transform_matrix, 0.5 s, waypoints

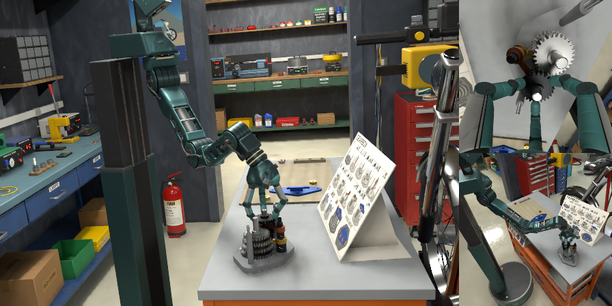R 542 -321 112, 0 0 -100, -99 11 0, 50, tips 0 -28 150, 31 18 152, -31 18 152. Base. Camera 972 -1595 633, -37 90 -24, 93 36 -9
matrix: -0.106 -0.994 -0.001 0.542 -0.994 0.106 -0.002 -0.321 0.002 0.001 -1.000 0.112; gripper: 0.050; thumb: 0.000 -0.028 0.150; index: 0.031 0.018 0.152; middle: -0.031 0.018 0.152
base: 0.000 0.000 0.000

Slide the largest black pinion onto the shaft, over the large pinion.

matrix: -0.105 -0.994 -0.001 0.541 -0.994 0.105 -0.003 -0.320 0.003 0.001 -1.000 0.110; gripper: 0.035; thumb: 0.000 -0.030 0.151; index: 0.023 0.014 0.150; middle: -0.023 0.013 0.150
